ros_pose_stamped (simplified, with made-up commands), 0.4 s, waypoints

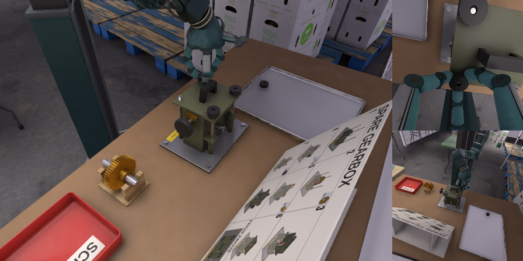R 265 -286 161, 0 0 -100, -92 -38 0, 23, tips 0 -18 151, 18 10 151, -18 10 151. Base. Camera 120 -893 571, 14 69 -70, 98 -19 1
pose: {position: {x: 0.2649, y: -0.2863, z: 0.1609}, orientation: {x: 0.832, y: -0.555, z: 0.000, w: 0.002}}
gripper: {position: 0.0228}
thumb: {thumb_x: 0.0000, thumb_y: -0.0178, thumb_z: 0.1508}
index: {index_x: 0.0181, index_y: 0.0105, index_z: 0.1511}
middle: {middle_x: -0.0177, middle_y: 0.0102, middle_z: 0.1513}
base: {forward: 0.0000, left: 0.0000, turn_left: 0.000}

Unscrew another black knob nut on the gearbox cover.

pose: {position: {x: 0.2646, y: -0.2869, z: 0.1620}, orientation: {x: 0.852, y: -0.523, z: -0.001, w: -0.001}}
gripper: {position: 0.0084}
thumb: {thumb_x: 0.0000, thumb_y: 0.0011, thumb_z: 0.1408}
index: {index_x: -0.0069, index_y: -0.0036, index_z: 0.1356}
middle: {middle_x: 0.0072, middle_y: -0.0042, middle_z: 0.1344}
base: {forward: 0.0000, left: 0.0000, turn_left: -0.001}
